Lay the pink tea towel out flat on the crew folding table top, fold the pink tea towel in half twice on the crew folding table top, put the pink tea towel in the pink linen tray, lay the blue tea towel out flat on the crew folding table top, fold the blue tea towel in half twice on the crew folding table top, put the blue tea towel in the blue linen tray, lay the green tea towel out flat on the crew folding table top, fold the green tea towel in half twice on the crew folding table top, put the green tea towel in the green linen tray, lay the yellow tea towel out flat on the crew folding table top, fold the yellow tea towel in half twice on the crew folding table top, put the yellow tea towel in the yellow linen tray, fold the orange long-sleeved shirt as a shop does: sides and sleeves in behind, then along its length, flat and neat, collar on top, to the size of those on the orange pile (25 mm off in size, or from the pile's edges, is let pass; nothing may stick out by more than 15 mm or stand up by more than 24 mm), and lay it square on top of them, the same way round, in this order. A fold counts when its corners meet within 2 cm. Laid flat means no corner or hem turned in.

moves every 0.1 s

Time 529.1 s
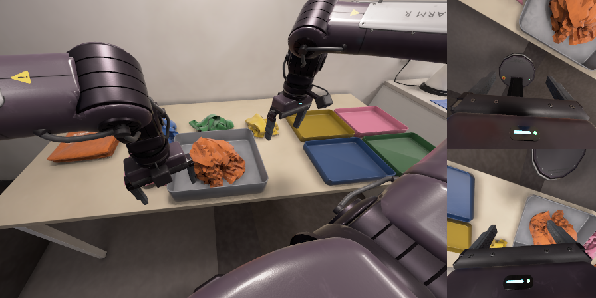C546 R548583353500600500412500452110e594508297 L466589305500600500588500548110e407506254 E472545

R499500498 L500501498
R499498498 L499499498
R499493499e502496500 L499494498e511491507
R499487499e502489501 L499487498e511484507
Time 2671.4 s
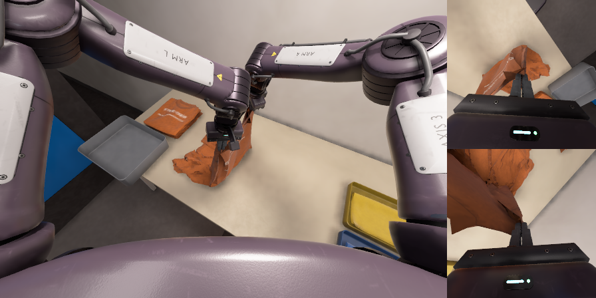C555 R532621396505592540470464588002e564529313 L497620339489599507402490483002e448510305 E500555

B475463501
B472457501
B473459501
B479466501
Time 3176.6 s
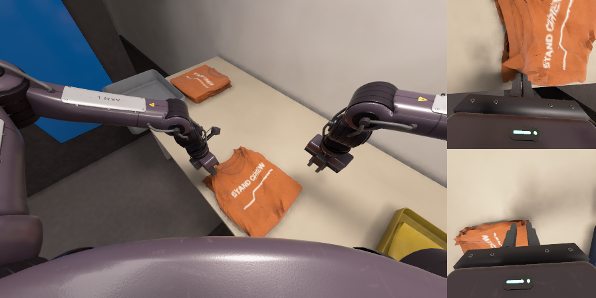C555 R580624321511599509564500423020e622531270 L491638323529595490562474426002e408537306 E500555

L506487500500501503500
L507488501500501504500
L510489501500501504500
L512490503499500504500e522488506
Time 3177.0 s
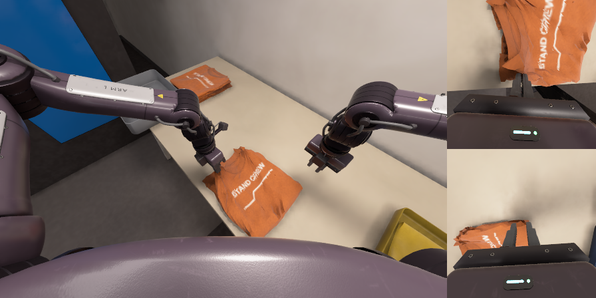C555 R580623321511599509564500423020e622531270 L495632323523597490562477425002e414533308 E500555

L512491503499500504500
L512491503499501504500
L512491503499501504500
L512492504499501504500
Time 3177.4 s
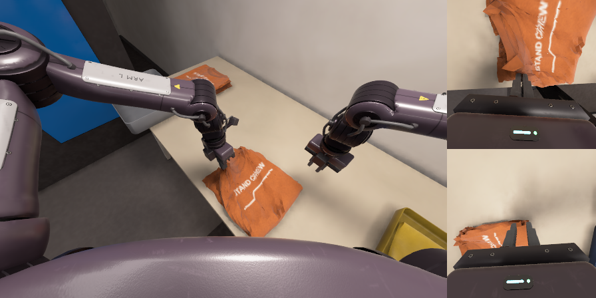C555 R580623321511599509564500423020e622531270 L501627324517598488563480425002e423529310 E500555

L512493504499501504500
L512493504499501504500
L512494504498501505500
L512497506497501505500
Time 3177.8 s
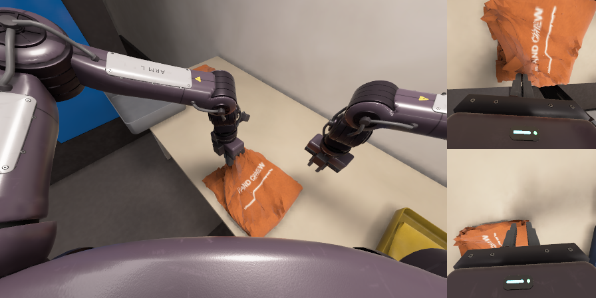C555 R580623321511599509564500423020e622531270 L506624326510598485563483424002e433527311 E500555

L512499508496501505500
L512501508496501505500
L512502508496501505500
L512502507496501504500
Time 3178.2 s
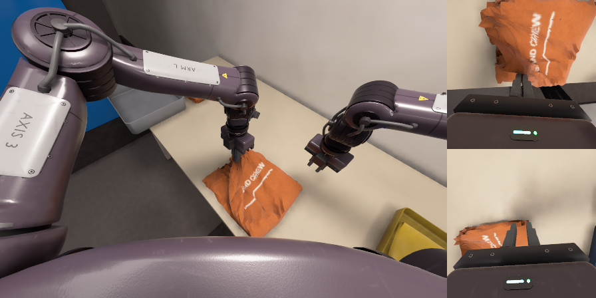C555 R580623321511599509564500423020e622531270 L512624329502598479563483424002e446527312 E500555

L511502507497501504500
L507502506498501503500
L504501504498500502500
hold
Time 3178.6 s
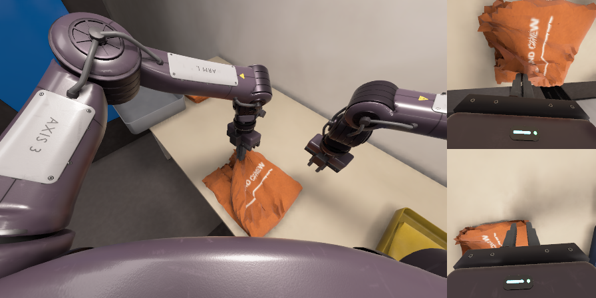C555 R579623321511599509564500423020e622531270 L515624331498597476563483424002e456528311 E500555

L499501501500500500500
hold
hold
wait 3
L498503501
